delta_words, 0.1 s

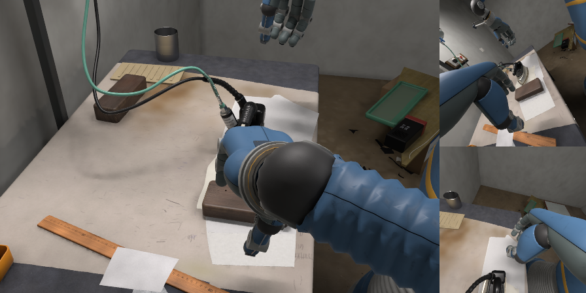R 126 438 1064, -27 96 -6, 49 19 85, 43, tips 33 65 194, 37 138 199, 7 130 199, -22 127 193. L 52 516 526, -17 95 24, 2 25 -97, 94, tips 25 -8 198, 38 -127 200, 7 -128 200, -22 -129 194. Camera 1497, 0 60 80, 100 0 0

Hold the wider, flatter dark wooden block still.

done
